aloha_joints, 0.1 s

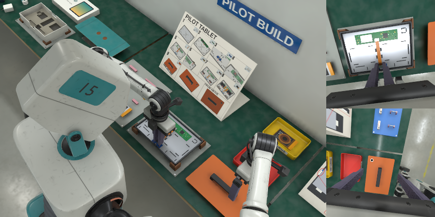R joints 104 51 -98 89 -81 94 -59, 502 -301 165, 0 0 -100, -99 -12 0, 128. L joints 80 27 -87 105 81 -91 85, 411 72 46, 0 0 -100, 12 -99 0, 15. Torso joints 354. Base. Camera -70 -549 1313, 37 47 -80, 80 -60 3
[1.399, 0.464, -1.525, 1.834, 1.419, -1.580, 1.486, 0.12, 1.822, 0.890, -1.708, 1.561, -1.415, 1.634, -1.022, 1.00, 0.354, 0.000, 0.000, 0.000]

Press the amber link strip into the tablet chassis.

[1.393, 0.464, -1.528, 1.833, 1.413, -1.575, 1.484, 0.07, 1.822, 0.889, -1.708, 1.561, -1.415, 1.634, -1.022, 1.00, 0.354, 0.000, 0.000, 0.000]
